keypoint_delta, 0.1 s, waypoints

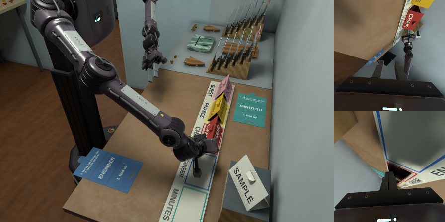R 180 738 637, 56 59 58, -82 51 28, 1. L -61 636 953, 8 34 -94, 63 -75 -21, 30. Base. Camera 783, 0 66 75, 100 0 0

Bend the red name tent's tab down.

R501500500506496497491504502 L500500499517482495484520507 B500500500
